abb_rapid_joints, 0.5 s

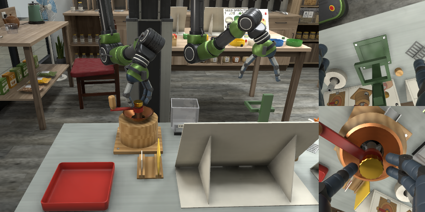R joints -33 5 111 -42 -106 -111, 458 -56 920, 0 0 -100, -62 79 0, 42, tips 0 -30 145, 12 29 147, -12 29 147. L joints 32 -3 133 -23 -96 -152, 365 448 990, 0 0 -100, 36 93 0, 126, tips 0 75 145, 12 -74 147, -12 -74 147. Torso joints 656. Base. Camera 1419 -36 1356, -90 6 -43, 6 100 1
T_ROB_R: MoveAbsJ [-33.3,5.4,110.6,-41.7,-106.4,-110.5], vmax, fine, tool0;
T_ROB_R: g_MoveTo 42.3;
T_ROB_R: Set_thumb [0.0,-30.3,145.2];
T_ROB_R: Set_index [11.5,28.9,146.6];
T_ROB_R: Set_middle [-11.5,29.3,146.7];
T_ROB_L: MoveAbsJ [31.7,-3.1,133.2,-23.2,-95.9,-152.2], vmax, fine, tool0;
T_ROB_L: g_MoveTo 126.1;
T_ROB_L: Set_thumb [0.0,75.2,145.4];
T_ROB_L: Set_index [11.5,-74.1,146.5];
T_ROB_L: Set_middle [-11.5,-74.1,146.5];
Set_torso [656.3];
Set_base [0.0,0.0,0.0];

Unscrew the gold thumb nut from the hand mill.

T_ROB_R: MoveAbsJ [-33.4,6.6,109.0,-43.3,-110.2,-106.0], vmax, fine, tool0;
T_ROB_R: g_MoveTo 37.7;
T_ROB_R: Set_thumb [0.0,-26.3,145.2];
T_ROB_R: Set_index [11.5,24.9,146.6];
T_ROB_R: Set_middle [-11.5,25.3,146.7];
